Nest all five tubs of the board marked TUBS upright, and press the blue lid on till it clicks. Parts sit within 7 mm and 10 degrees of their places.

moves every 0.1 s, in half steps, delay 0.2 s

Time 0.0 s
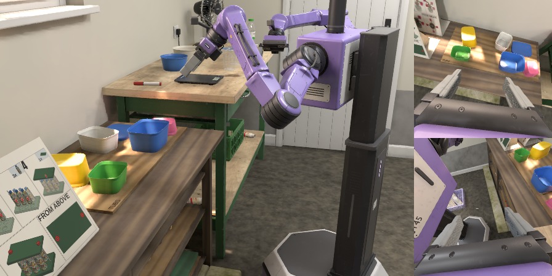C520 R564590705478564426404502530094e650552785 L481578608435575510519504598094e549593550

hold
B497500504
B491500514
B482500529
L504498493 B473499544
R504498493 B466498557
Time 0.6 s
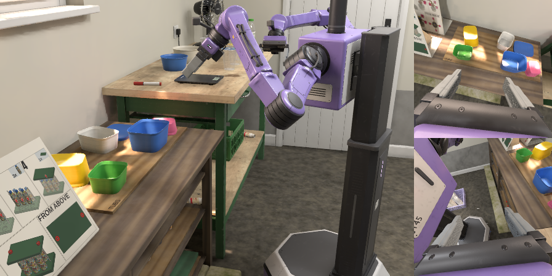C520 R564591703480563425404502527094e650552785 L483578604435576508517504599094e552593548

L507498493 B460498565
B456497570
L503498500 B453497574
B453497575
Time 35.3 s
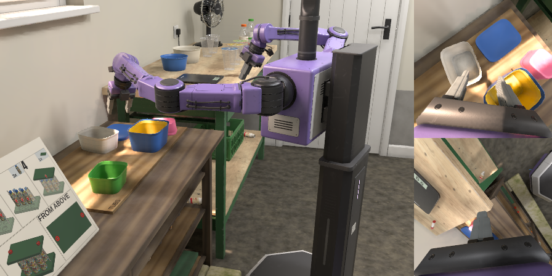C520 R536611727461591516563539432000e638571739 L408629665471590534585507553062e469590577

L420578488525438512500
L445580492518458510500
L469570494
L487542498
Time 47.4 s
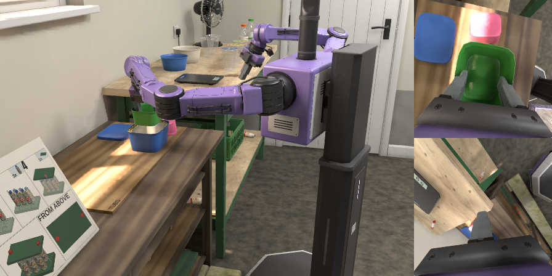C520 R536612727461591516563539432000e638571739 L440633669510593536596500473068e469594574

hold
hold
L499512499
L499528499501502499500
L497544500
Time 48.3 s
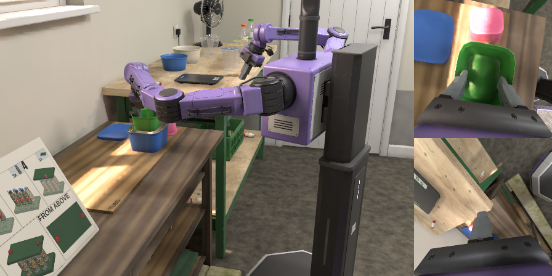C520 R536611727461591516563539432000e638571739 L439640669511593536596500472068e469597574

L501554499
L500542500
L501532499
L500520500
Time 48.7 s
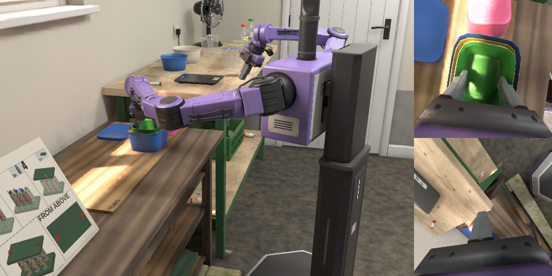C520 R536612727461591516563539432000e638571739 L439652669511593536596500472068e470603574

hold
hold
hold
L500500500500500500490
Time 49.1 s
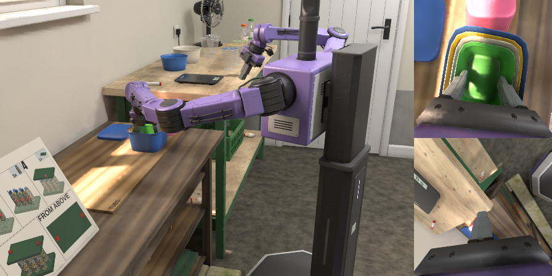C520 R536611727461591516563539432000e638571739 L439656668511593536596500472068e471605574

L500500500500500500490
L500500500500500500490
hold
hold
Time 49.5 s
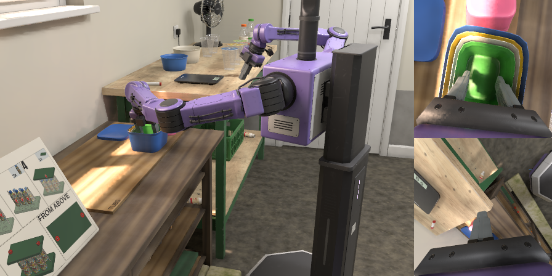C520 R536612727461591516563539432000e638571739 L439656668511593536596499472058e471605574

hold
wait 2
R473490495503490500510 L500484500
R442480489508478500521 L500466500
R409472482516460499500 L500448500
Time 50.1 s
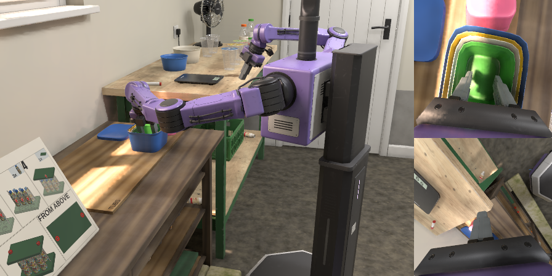C520 R535611727461591516563539433000e638571739 L439656668511593536596499472048e471605574

R387470477521448496516 L499438499
R375472476526438498500e386444493 L503426494499494499500
R371476474528432498518e383464493 L507422487499488499500
R371484474531428501500 L518428469497478500500
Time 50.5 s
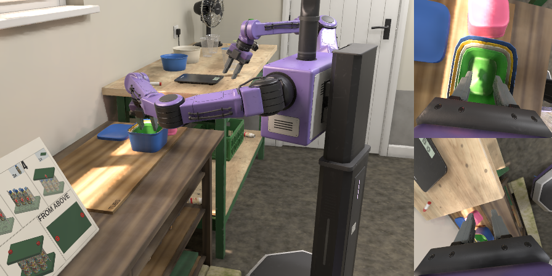C520 R518607724459590515578543455037e625559738 L439646668511593536596500472048e470601573

R373488474533426499517 L528440454497470500500
R379494474534426501500 L534450443496462501500e506490431
R382498474535426502517 L537458437497458500500
R385510477535426502500 L538462436499454501500
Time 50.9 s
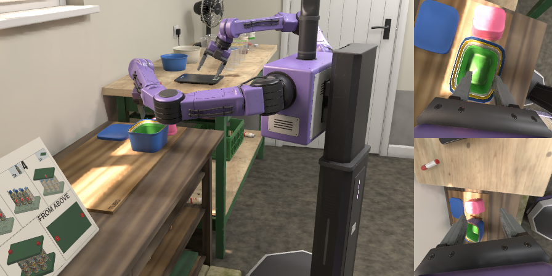C520 R495604719455588512589545503072e603554736 L442634662505593536599499487048e469596567

R386522479535428502505 L540462435499452501500
R393542480537428504500e414548482 L540462435499450501500
R401560481540430504500e421558484 L540462435500450500500
R417584485540430504500 L540462435503450500500
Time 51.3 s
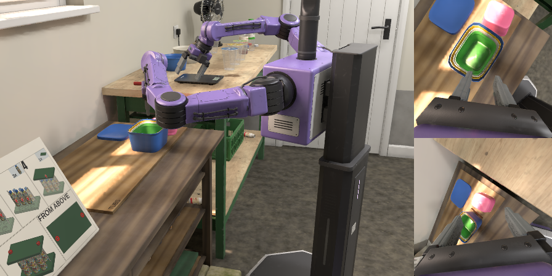C520 R473606715450586509576538553094e584557732 L449626650493593535599501517048e472594553

R427600487540430504500 L540462435504452502500
R439614489538434505500 L540462435504454502500
R446618490538438505500e459576489 L540464437504458502500
R454620492534446507500 L535466441504466502500
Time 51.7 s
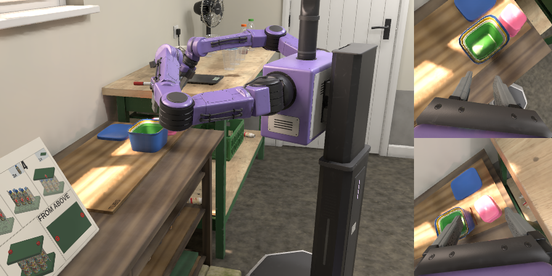C520 R458622712446584507543521588094e570568729 L457619638481592533588501547048e476591541

R458616493530454505500 L531470448504472502500
R470598495518470505500 L525476460503480500500
R483574497 L521482469503486500500
R494544500 L510490482501492499500
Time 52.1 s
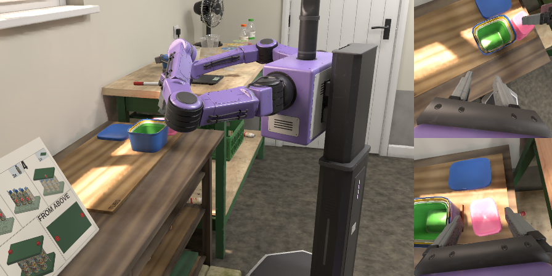C520 R449644711442581505511502599094e562581726 L463613628472591531576501565048e481589531

R499520501501500501500 L506496492
hold
hold
hold
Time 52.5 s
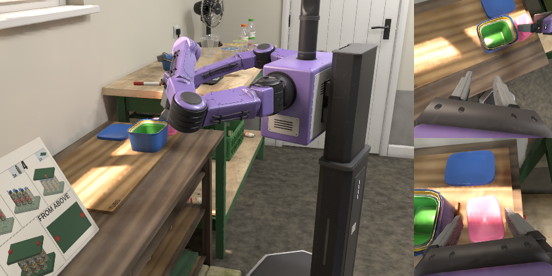C520 R448652710441581505508500600094e560586724 L465611624471591531573500569048e484588528

R501512501e503516503
R503526500e501518501
R503536500e496522498
R500532500
R500520500
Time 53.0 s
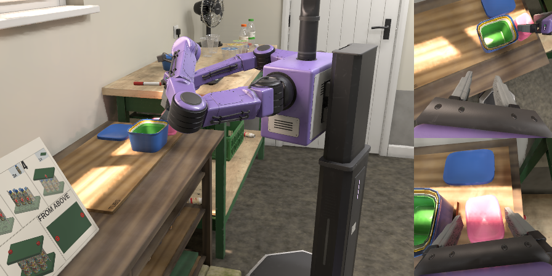C520 R448654710441581505508500600094e560588725 L465611624471591531573500569048e484588528

hold
hold
R501500499500500500485
R500500500
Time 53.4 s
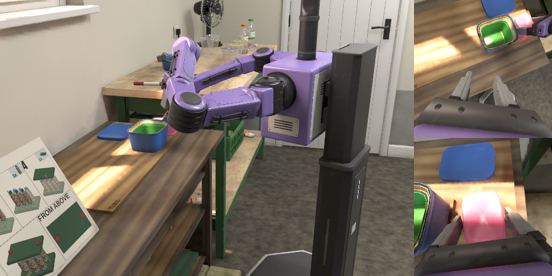C520 R448658710441581505508500600094e559590724 L465611624471591531573500569048e484588528

hold
hold
hold
hold
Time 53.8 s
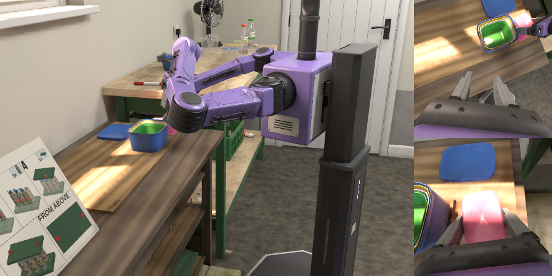C520 R448658710441581505508500600083e559590724 L465611624471591531573500569048e484588528

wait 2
R500472500 L501496510504508499500
R500442500497502497500 L502492520509516497497
R501410501483510491500 L503488530513524493500
R503398500465520484500e500468497 L506486536517532492500
R504400496448528475500e490480487 L508484537521538491500
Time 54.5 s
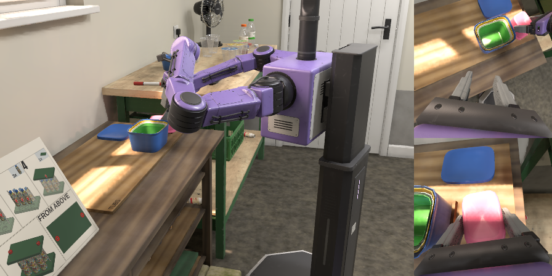C520 R448654710441581505509500600083e560588724 L465610626474590534576498565048e484588528

R509410489441534470500e484486480 L507484540526540492500
R515422481437536469500 L506484538528542492500
R519430474436536470500 L508484537530542494496
R526440470434536469500 L508482534531542495500
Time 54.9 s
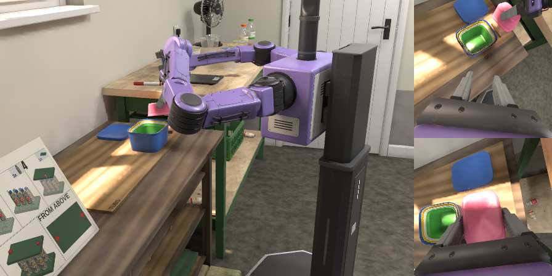C520 R449636710452587490526525593083e559583723 L466608633488586549588486546045e484589528

R528448465434536469500 L508482534531540495500
R532456461436536467500 L508482534533538497500
R534462460436536467500 L506482533534538498496
R536468457434536469500 L508482531535536499500
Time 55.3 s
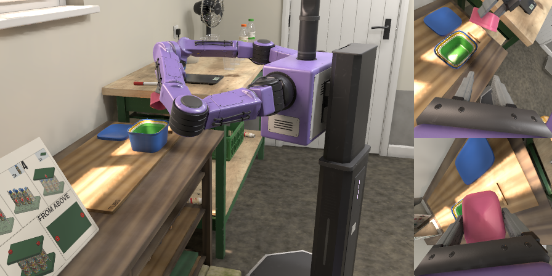C520 R453624705463586464553552567083e557581721 L468605639506575565596477517041e485590527

R538470456434536469500 L508482531537536501500
R538470453434536469500e540526542 L508480531538534500500
R539470451434536469500e546528545 L506480530540532501500
R539470451434536469500e553534547 L506480530541530502500
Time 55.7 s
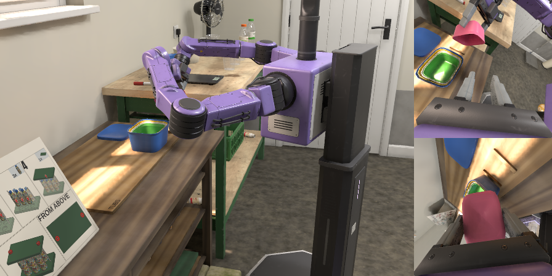C520 R459617697467572439575559529083e561582725 L469601645524560577596475489037e484592528

R541468450434536469500e557528545 L508480531541530502500
R544466447434534469500e564528544 L508478531542528501500
R547466445434536469500 L506478533542526501500
R547462442436534470500 L505480531540522501500
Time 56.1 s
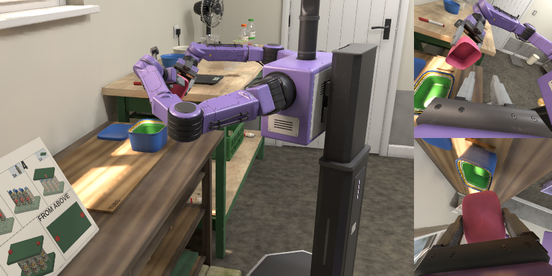C520 R466611688462550422588546487083e571587734 L470598651540539583592482464037e482596531

R547460439439534470500 L505480528535518502500
R544462445448528475500 L504484524528514501500
R538470453461522482500 L504486518521510502500
R523482472476512489500 L503494511511504500500
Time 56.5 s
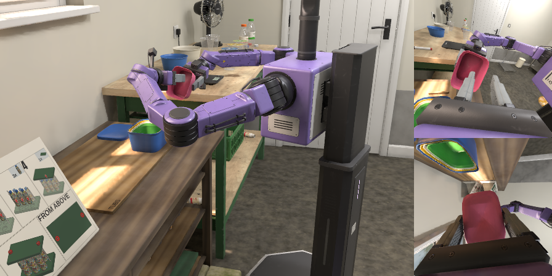C520 R474604677450524417587517453083e584591741 L471594657553519583585494447037e479602538

R510492488490504496500 L501496504506502500500
L499500501
hold
L500500500
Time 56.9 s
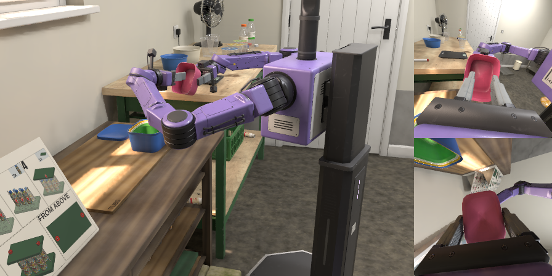C520 R479600671443514419582500443083e590592743 L472592660556511582582500443037e477605541

R500500500
hold
hold
hold
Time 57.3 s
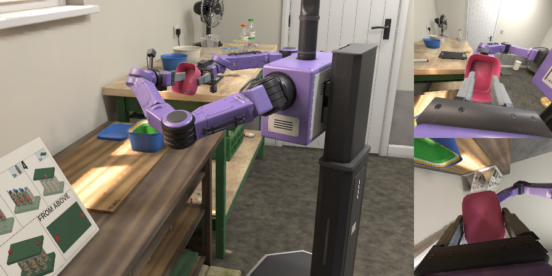C520 R479600671444514418582500443083e590592743 L472592660556510582582500443037e477605541

hold
L514504512497498503500
L525510526496498504500
L530520538493496507500
L529528542493496507500
L525530537493494507500
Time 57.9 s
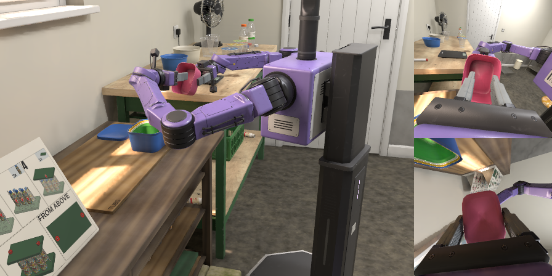C520 R479600671444514418582500443083e589592743 L474593662555513582583501444037e477605542

L520526533494496506500
L511514520
L505506509499498501525
hold
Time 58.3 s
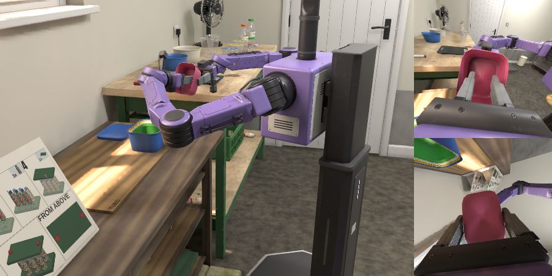C520 R479600671444514418582500443083e589592743 L479598669553519583584502446037e476605545

L500500497
L502500496
hold
R498500504500502500504 L500500497
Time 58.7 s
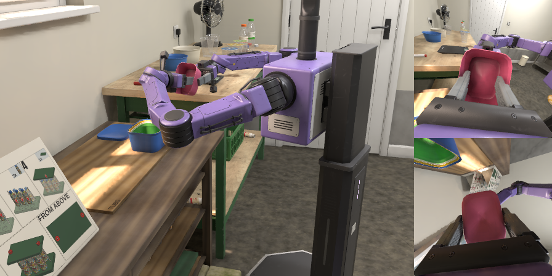C520 R479600670444514418583500444084e589592743 L479599670552519583585502447057e476605546

hold
hold
R498498504500502500504
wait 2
R498498504500502500510
hold
R500500500
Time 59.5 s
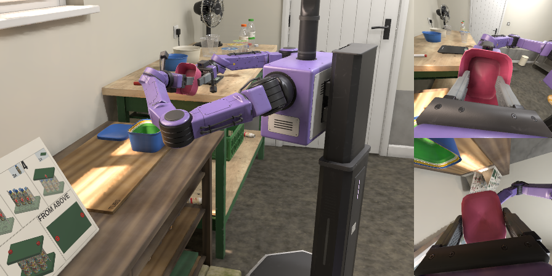C520 R479600670444514418583500444086e589592743 L479599670552519583585502447058e476605546

hold
R508508512
R522524535
R545526562513502502500
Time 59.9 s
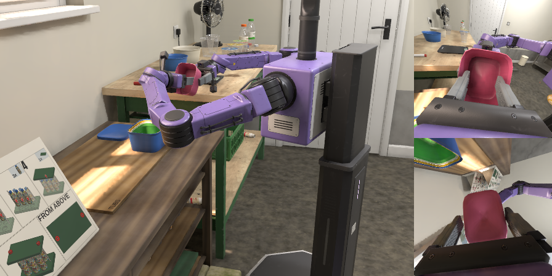C520 R479600671444514419582500443094e589592743 L479599669552519583585502447058e476605546

R567512582538508505500
R580492590561510509500 L493500493499500501500
R583482584576510508500e603420504 L477506475496500501500
R582484577583506504500e592434495 L448520469483496508500
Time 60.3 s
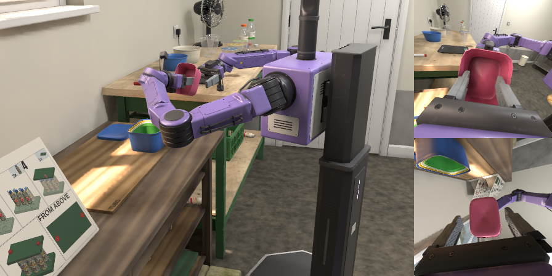C520 R488604683441524423580510441094e599591745 L478599670552519583585502447058e476605546

R577492576586502501500 L419542475460488516500
R576500577586498495500 L401556492441482525500
R577506578586496492500 L399562505431480529500
R580510581585492488500 L404562512427478531500
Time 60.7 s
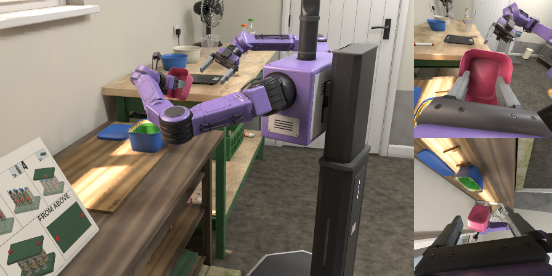C520 R503601697437557447578540452094e618578745 L468604665547535581587499450058e476602544

R583514581585488482500 L406566515426478532500
R584520583583486477500 L411574513428478532500
R588528584580484474500 L418588512431478529500
R584534580569486473500 L438592510446482524500
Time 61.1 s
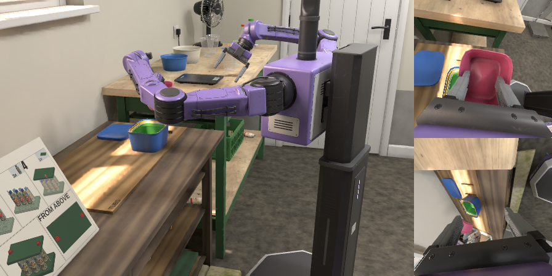C520 R518604711445581481584552482094e628574743 L450616667527575560593497463058e471592557

R572536567553488477500 L462584506467490518500
R550528547536492483500 L483562502
L494534500496498504500
R508504506
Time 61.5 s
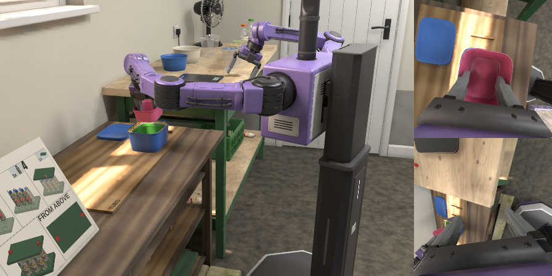C520 R533610725458590511591541509094e634576741 L440632669511592537596500472059e469586572

hold
hold
hold
L501500499
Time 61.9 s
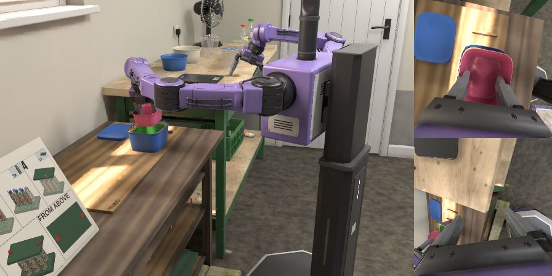C520 R535611726461591516592538512094e636577741 L439634669510593536596500473059e469588573

L500506500
L499520501496500504500
L498540504491500508500
L498558504490500510500
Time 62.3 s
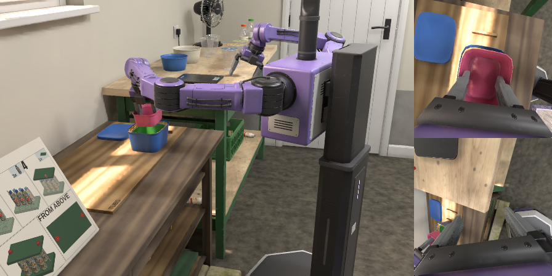C520 R535611726461591516592538512094e636577741 L439635669510593536596500473059e469588573

L499570501490500510500
L499574501e501534510
L500568500
L500556500
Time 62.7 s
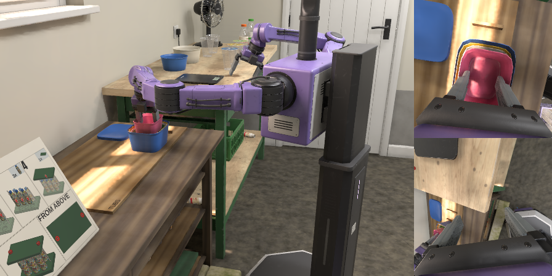C520 R535611726461591516592538512094e636577741 L439646669504595530596504473059e469590575

L499538499501500501500
L500520500
hold
hold
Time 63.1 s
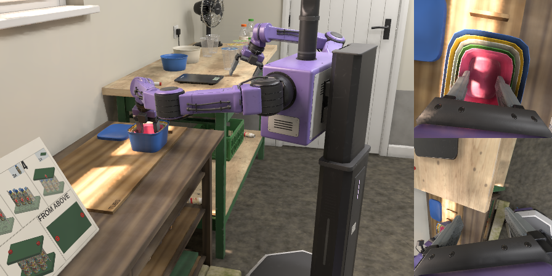C520 R535611726461591516592538512094e636577741 L439656669504596529596505473059e469595576

L500500500500500500490
L500500500500500500490
L500500500500500500490
L500500500500500500488
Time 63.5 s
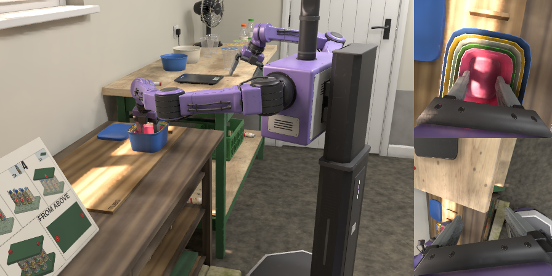C520 R535611726461591516592538512094e636577741 L439656669503595530596505473049e469596576

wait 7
L499500499
hold
hold
hold
L500470500
L501438499
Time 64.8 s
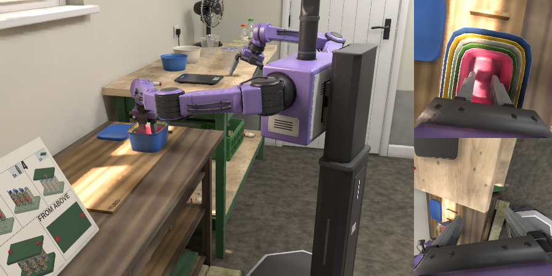C520 R535611726461591516592538512094e636577741 L439656669503595529596505473037e469596576

L504402493500494500500
L513388479500484500500
L530396453500466500500
L546414423503448500500
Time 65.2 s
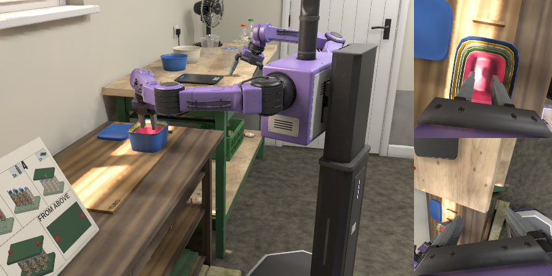C520 R535611726461591516592538512094e636577741 L439644668503595530597505475037e469591575

L556430402504434499500
L561438395507428499500
L562440394510424499500
L563442396511424500500
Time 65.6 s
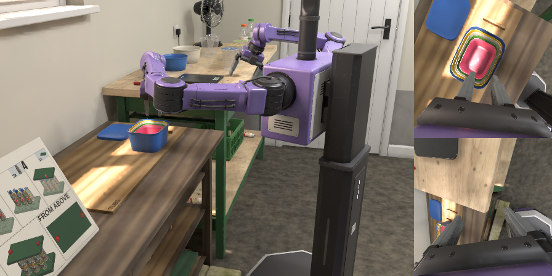C520 R535611726461591516592538512094e636577741 L447628654492595531599506509037e470584559

L563442398513430499500
L559446402513438499500
L549454418511452497500
L538466436507466499500
